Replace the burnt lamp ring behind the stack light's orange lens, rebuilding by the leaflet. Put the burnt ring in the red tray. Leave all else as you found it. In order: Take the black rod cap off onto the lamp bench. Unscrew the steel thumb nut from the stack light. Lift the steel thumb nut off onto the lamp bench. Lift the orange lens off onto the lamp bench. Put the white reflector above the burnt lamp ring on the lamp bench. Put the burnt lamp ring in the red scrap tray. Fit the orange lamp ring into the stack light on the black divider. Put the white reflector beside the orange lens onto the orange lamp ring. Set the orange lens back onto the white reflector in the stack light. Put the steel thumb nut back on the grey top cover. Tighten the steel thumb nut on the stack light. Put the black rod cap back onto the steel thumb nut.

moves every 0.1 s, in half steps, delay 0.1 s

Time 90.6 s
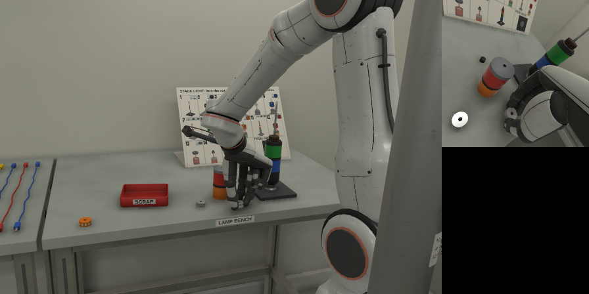C517 R519609497500600499554501584017t522546676i534586678m509583677r485561579l469559572e551484397

Rt500499500
Rt500499500i500502500m500502500
Rt500498500i500502500m500502500r499500500l501500500
Rt500497500i500504500m500504500
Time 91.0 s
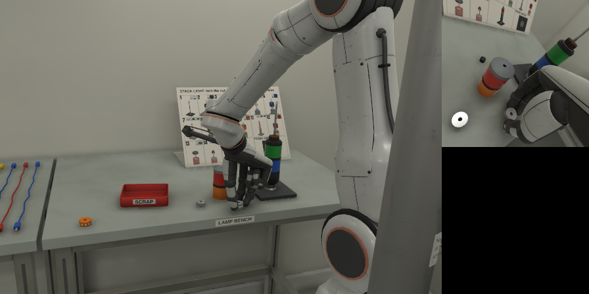C517 R519609497500600499554501584021t523544677i534588678m509584678r486561580l468559572e551484397

Rt499493500i500508500m500510500r500497504l502497503
Rt499492500m500508500r500497509l502496505
Rt499493500i500506500l500499506
R500498500l501499505
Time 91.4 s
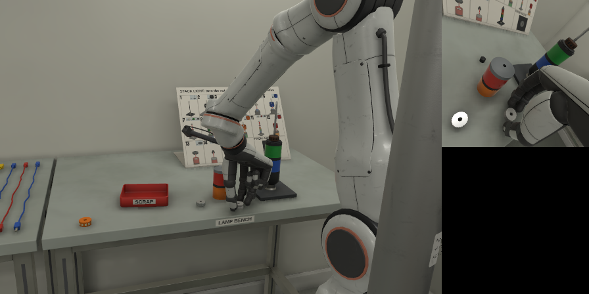C517 R519609497500600499554501584035t522538677i534595678m509593678r486558584l469556575e550484397

R502490498t499496500i500504500m500502500r500500503
R502474498t500499500i500502500r500500503l501500502
R502446498t500502500i500499500r500500503l500500503
R502416500t500503500i500497500r500500503
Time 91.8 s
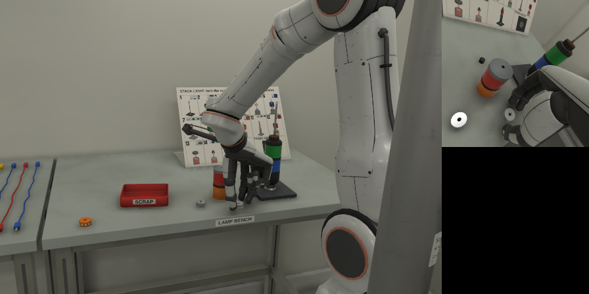C517 R519607497500600499554501584043t521533677i534599678m509596678r486558590l470555580e551483395

R504396502l500500503
R508390504r500499502
R510390508500500500500t500501500l501500502
R511388513
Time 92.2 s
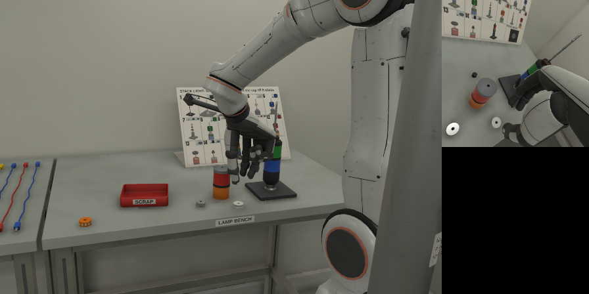C517 R520586498500600500554500584039t521536677i534596678m509596678r486557593l469555584e557481387

R515390517500500498500
R519392521
R525396527
R530398533
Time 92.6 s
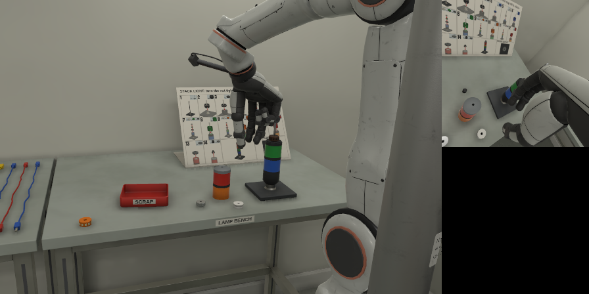C517 R523562501500600500554499584038t521537677i534596678m509596678r486557594l470555585e560481382

R536404542502500498500
R542412550
R549420558
R555428567
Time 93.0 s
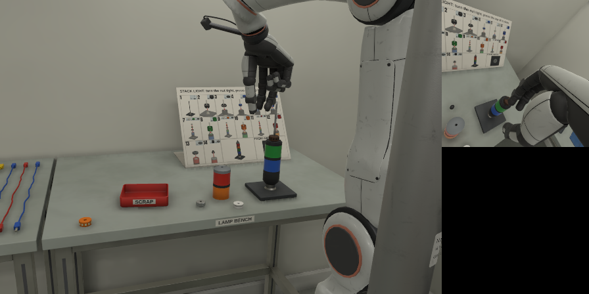C517 R530542510501600501554499584038t521537677i534596678m509596678r486557594l470555585e559481385

R555454565
R547490556504500498500
R534516540
R517532517
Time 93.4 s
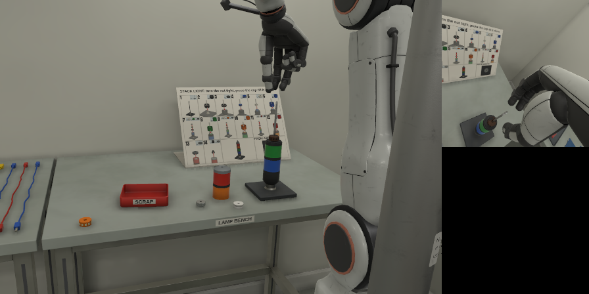C517 R540531523501600500554499584038t521537677i534596678m509596678r486557594l470555585e557483395

R506528502
hold
hold
R500502498
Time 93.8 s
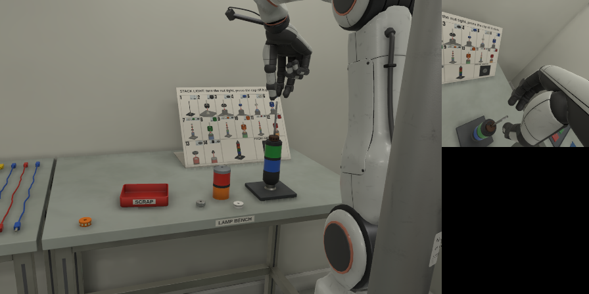C517 R544537527502600502554498584038t521537677i534596678m509596678r486557594l470555585e557483396

R498520500
R498540500
R500570498
R500592498
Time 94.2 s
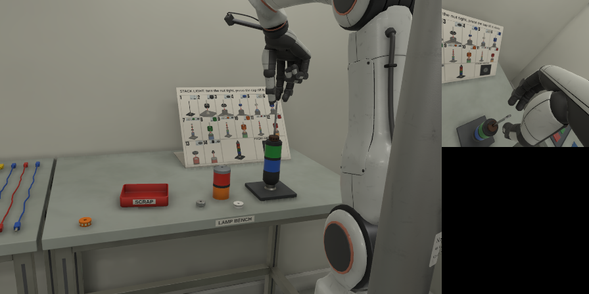C517 R543541527502600502554497584038t521537677i534596678m509596678r486557594l470555585e557483396

R500598498
R500590498
R500566498
R500542498
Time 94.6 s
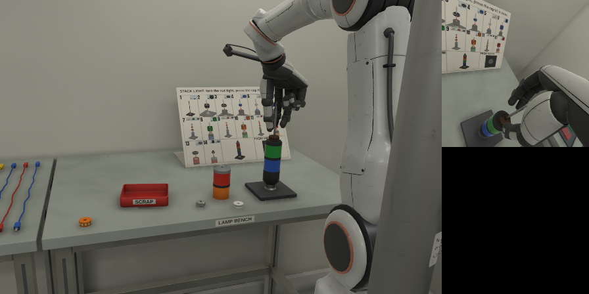C517 R543562527502600502554497584038t521537677i534596678m509596678r486557594l470555585e557483397

R500518498
hold
hold
Rt500503500i500497500m500498500
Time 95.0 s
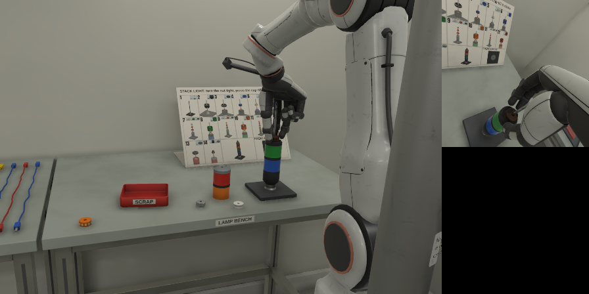C517 R543568527502600502554497584038t521537677i534596678m509596678r486557594l470555585e557483397

Rt500508500i500492500m500492500
Rt500501500i500499500m500499500
Rt500505499i500497499m500498499r500501498l500500498
Rt500503500i500495500m500496500r500501500l500501500
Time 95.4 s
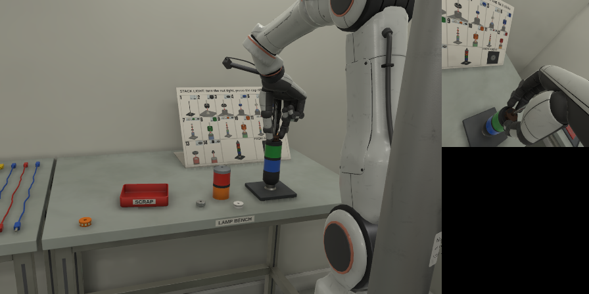C517 R543568527502600502554497584030t521541677i534592678m509592678r486557594l470555585e557483397

Ri500496500m500496500l500500501
Rt500503500i500496500m500496500r500500501l500500501
Ri500499500m500500499
Rt501507498i499497499m500498499r500500497l501500497
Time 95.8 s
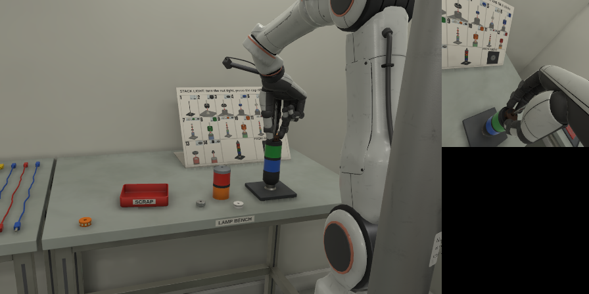C517 R543567527502600502554497584023t521544677i534587678m509589678r486557594l469555585e557483397

Rt501511496i499496498m500496498r500500496l501501496
Rt501511497i499495498m500495498r500500496
Rt500506499i499496499m500496499r500500496l501501496
Rr500500496
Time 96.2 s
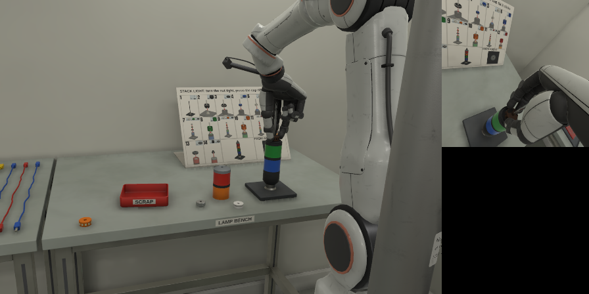C517 R543568527502600502554497584021t522546676i534587678m509589677r486557590l470556581e557483397

Rr500500496l501501497
Rt501507498r500501496l500501497
hold
Ri500497499r499501496l500501497
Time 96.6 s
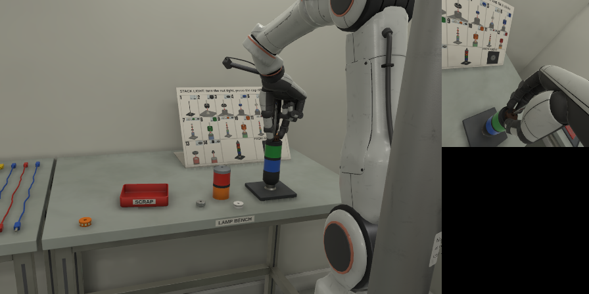C517 R543567527502600502554497584021t521545676i533587678m509589677r486558585l470558576e557483397

hold
Rr499501497l500501497
R502496500
R502482500t500508498i499496499r500502498
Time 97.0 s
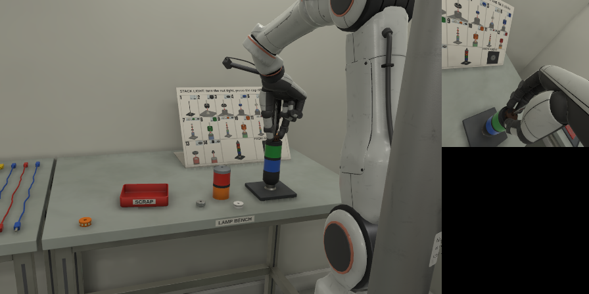C517 R543567527502600502554497584021t522545676i534587678m509589677r486559581l469559573e557483397

R500464498m500496499
R500438498t501509498r500502499
R502420498t501510498m500495498
R502412498i499495499
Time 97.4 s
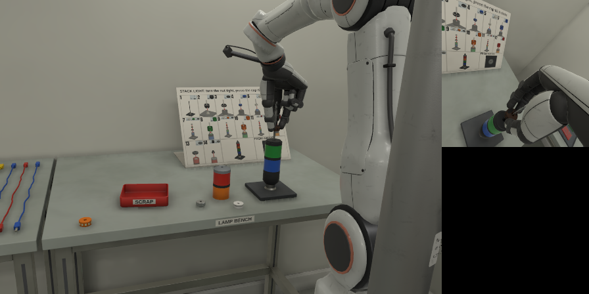C517 R543560527502600502554497584021t521546676i534587678m509589678r486560580l469559572e557483396

R500414498t501511497m499494498
R500422498t501512497i499494499
R498436498
R478466493m500494498
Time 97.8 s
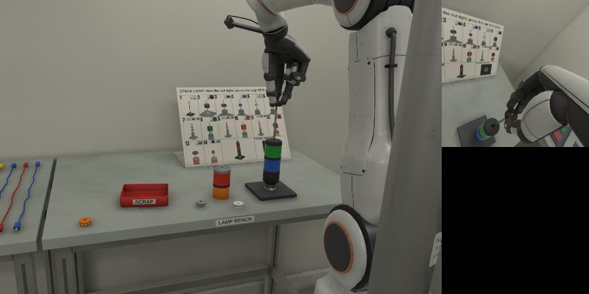C517 R543540527502600503554497584020t521546676i533587678m508588678r486561580l469559572e557483395

R455496488
R431522481500502500500
R415538478498504500500
R409548476498506500500
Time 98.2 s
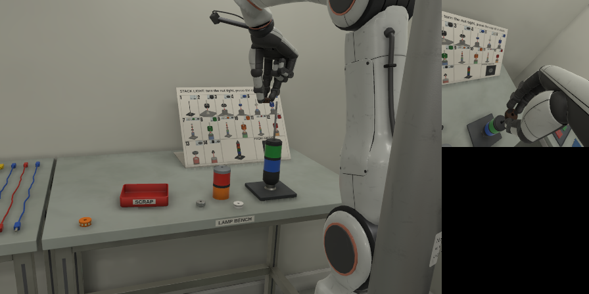C517 R532541524502600502555497583020t521546676i533587678m509588678r486561580l469559572e556483396

R409550476498506502500
R409550476498504502500
R411552476498504502500
R411554476500504502500
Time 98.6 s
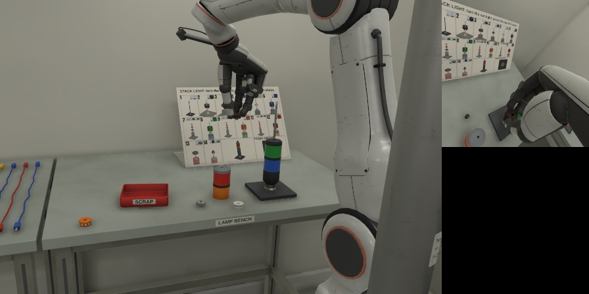C517 R512552519502600502559498581020t521546676i533587678m509588678r486561580l469559572e550484399

R413554476500504502500
R413554478498504502500
R413552478498504502500
R413554476498504502500
